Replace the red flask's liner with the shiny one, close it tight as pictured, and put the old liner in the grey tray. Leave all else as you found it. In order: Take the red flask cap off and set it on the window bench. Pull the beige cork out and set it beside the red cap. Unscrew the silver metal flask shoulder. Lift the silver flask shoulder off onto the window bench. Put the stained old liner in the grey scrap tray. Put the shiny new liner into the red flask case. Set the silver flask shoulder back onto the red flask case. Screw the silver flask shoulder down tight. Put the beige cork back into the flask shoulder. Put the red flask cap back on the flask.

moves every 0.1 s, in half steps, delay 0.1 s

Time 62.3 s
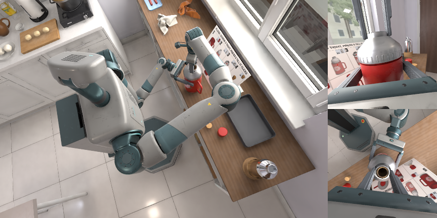C570 R518730394500600500515500599053e542657313 L526752390587500450450500413118e414767358

R497496497500360500500
R497496497500360500500
R497496497500360500500
R497496495500362500500
R497496495500366500500
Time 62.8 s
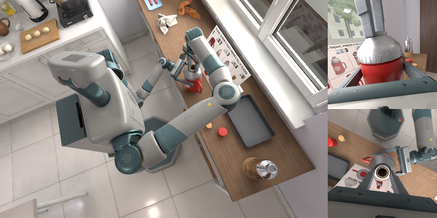C570 R518730394501600500425500566053e542658313 L526752390587500450450501413118e414767358

R498494493500374500500
R497494495500386500500
R499494496500398500500
R499494496500414500500
R499494496500430500500
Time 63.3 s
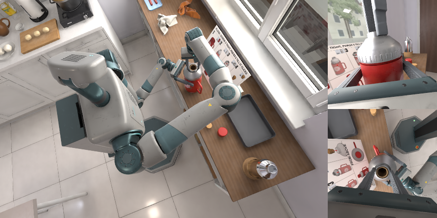C570 R518729394500600501400500492053e542658312 L526752389587500450450501413118e414767358

R499494496500456500500
hold
R499494496500492500500
hold
hold
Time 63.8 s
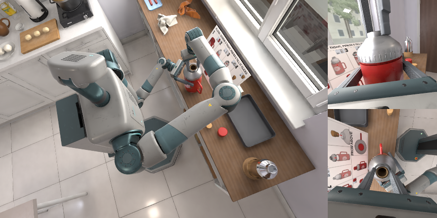C570 R518729394500600501404500472053e542658312 L526752389587500450450501413118e414767358

hold
R499494496500482500500
R499494496500460500500
R499494496500432500500
R501494496500410500500
R499494496498388499500
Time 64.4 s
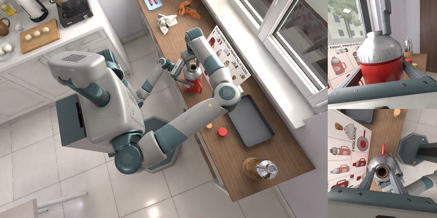C570 R518729394500600501414501449053e542658312 L526752389587500450450501413118e414767358

R499496496498374499500
R499494496500366500500
R499494496500362500500
R501494496500360500500
R501494496501360498500
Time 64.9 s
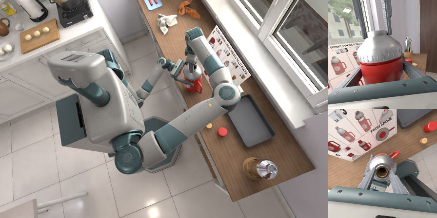C570 R518729394500600500488500401053e542659312 L526752390587500450450500413118e414767359

R501494496501360498500
R501494496501362498500
R499494498500366500500
R499494498500374500500
R497494497500386500500
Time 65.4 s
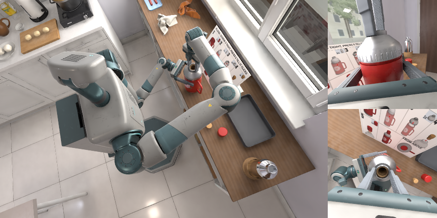C570 R518729394500600500577500436053e542659312 L526752390587500450450500413118e414767359

R497494497501398498500
R497494497500414500500
R499494498500430500500
R499494498500456500500
hold
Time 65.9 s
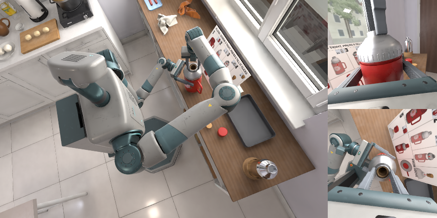C570 R518729394500600500600500496053e542659312 L526752390587500450450500413118e414767358

R497494497500492500500
hold
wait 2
R499498498
hold
hold
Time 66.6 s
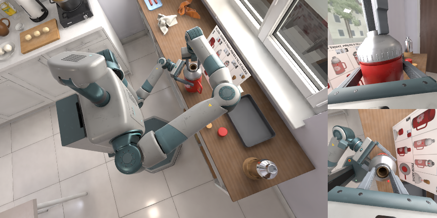C570 R518729394500600500600500502053e542659313 L526752390587500451451500413118e414767358

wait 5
R499498498500500500515
R499498498500500500510
hold
hold
R499498498500502500500
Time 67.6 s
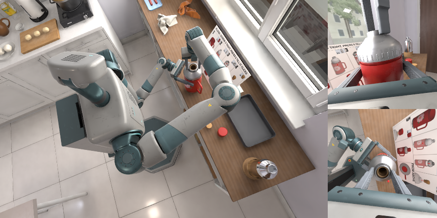C570 R518729394500600500600500502063e542659313 L526752390587500450450500413118e414767359

R499496498502512501500
R497494497502528501500
R497494497502554501500
R499494498500580500500
R501496498500606500500
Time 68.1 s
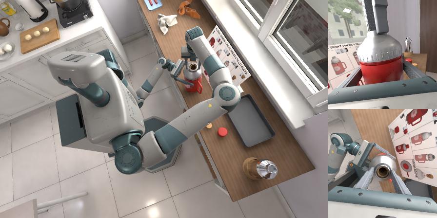C570 R518728394499600500597501477063e542659312 L526752390587500450450500413118e414767359

R502498499500626500500
R501498498500636500500
R501498498500642500500
R499498496500642500500
R497500495500642500500
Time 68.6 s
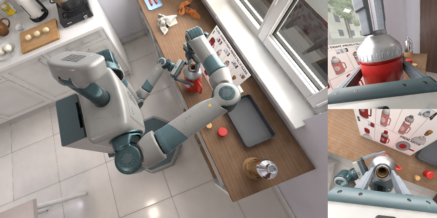C570 R518728394500600500538500407063e542658312 L526752390587500450450500413118e414767359

R497500495500642500500
R499498496500644500500
R499498498500644500500
R499498498500644500500
R497500497502642501500
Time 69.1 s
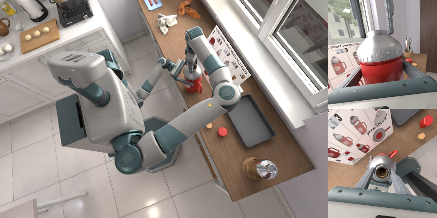C570 R518729394500600500440500420063e542658313 L526752390587500450450500413118e414767359

R497498497502642501500
R499498496502642501500
R499498496500644500500
R499498496500644500500
R499498498500644500500
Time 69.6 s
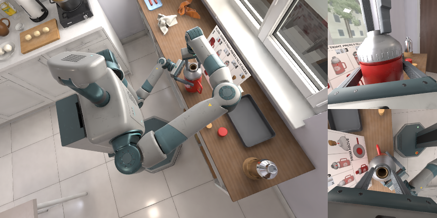C570 R518729394500600500400500509063e542657312 L526752390587500450450500413118e414767359

R499498498500642500500
R498498499500642500500
R497498497500642500500
R497498497500644500500
R499498498502644501500
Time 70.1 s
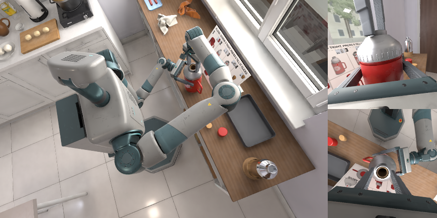C570 R518729394500600500456500590063e542657313 L526752390587500450450500413118e414767359

R499498498502642501500
R501498498500636500500
R499498498500626500500
R499498498500614500500
R499498498500600500500
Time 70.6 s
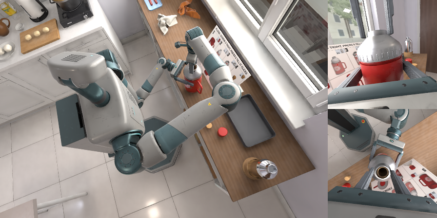C570 R518729394500600500547500588063e542656312 L526752390587500450450500413118e414767359

R499498498500584500500
R501498498500566500500
R499498498500540500500
R499498496500520500500
hold
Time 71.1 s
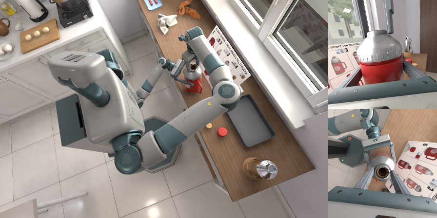C570 R518729394500600500580500559063e542655313 L526752390587500450450500413118e414767359

hold
hold
R499498498500500500460
R499498498500500500460
R499498498500500500460
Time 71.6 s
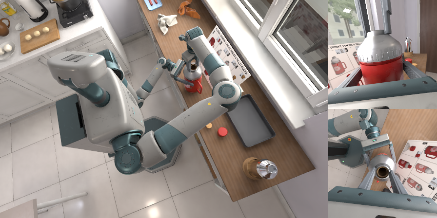C570 R518729394500600500581500559052e542655312 L526752390587500450450500413118e414767359

R497496497500500500490
R497496497500500500490
R497496497500500500490
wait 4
R499498498500484500500
R499498496500466500500
R499498496500440500500
R499496496500420500500
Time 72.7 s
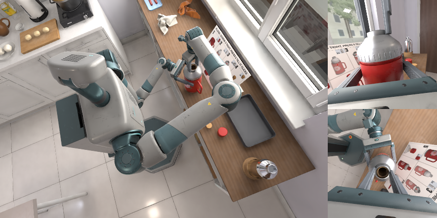C570 R518729394500600500571500571052e542655312 L526752390587500450450500413118e414767358

R499496496500398500500
R499496496500382500500
R499496496500370500500
R499496496500364500500
R499496498500360500500
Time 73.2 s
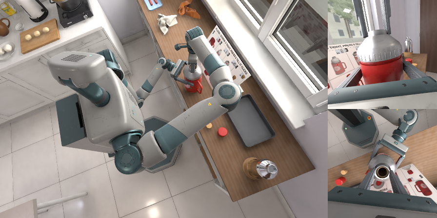C570 R518729394500600500496500600052e542656312 L526752390587500450450500413118e414767358

R499494498500360500500
R499494496500364500500
R499494496500374500500
R499496496500386500500
R499498498500400500500
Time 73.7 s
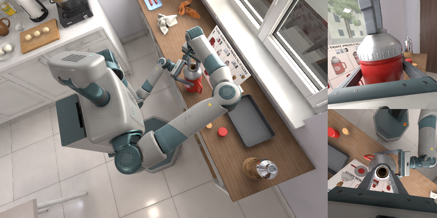C570 R519728394500600500417500555052e542657312 L526752390587500450450500413118e414767359

R499498498500418500500
R499498498500438500500
R499498498501462498500
hold
hold
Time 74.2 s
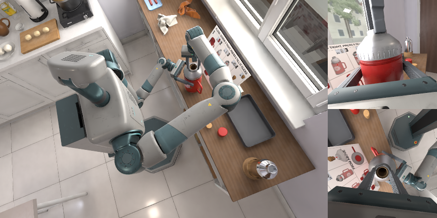C570 R518728394500600500401500516052e542657313 L526752390587500450450500413118e414767359

R499496498500498500500
hold
hold
hold
R499498498500494500500
R497496497500482500500
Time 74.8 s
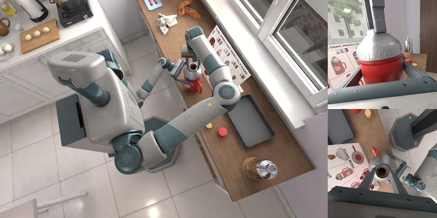C570 R518728394500600500401500515052e542657313 L526752390587500450450500413118e414767359

R497494497500470500500
R497490497502460501500
R499488498502456501500
R501486498500452500500
R501488498500460500500
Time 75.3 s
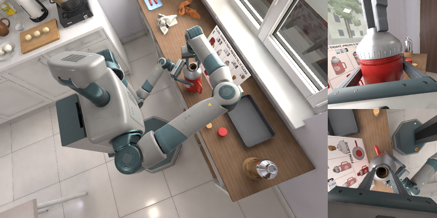C570 R518727394500600500400500491052e542657312 L526752390587500450450500413118e414767359

hold
R499494498
hold
hold
hold
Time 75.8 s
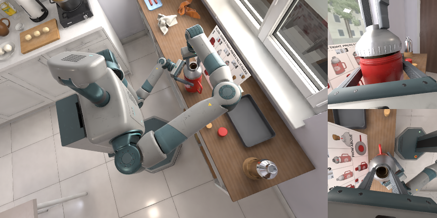C570 R518726394500600500403500477052e542656312 L526752390587500450450500413118e414767359

R499492498500492500500
R499486498500484500500
R499478498500472500500
R499474496500464500500
R499472496500460500500
R499472496500458500500
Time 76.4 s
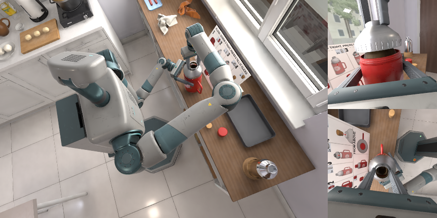C570 R518723394500600500407500462052e542654312 L526752390587500450450500413118e414767359

R499472498500458500500
R499474498500458500500
R499474498500458500500
R499472498501458498500
R499470498501458498500
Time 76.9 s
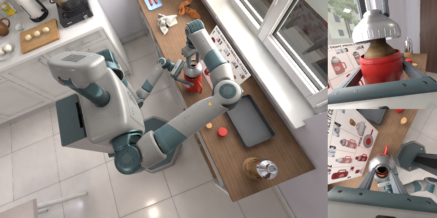C570 R518718394500600500423500436052e542652312 L526752390587500450450500413118e414767359

R499470496500458500500
R499472498500460500500
R499474498500464500500
R498478499500470500500
R499484498500478500500
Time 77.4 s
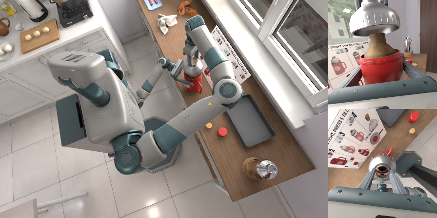C570 R518712394500600500444500417052e541649313 L526752390587500450450500413118e414767359

R499490498
hold
hold
hold
R504498478
R514498458
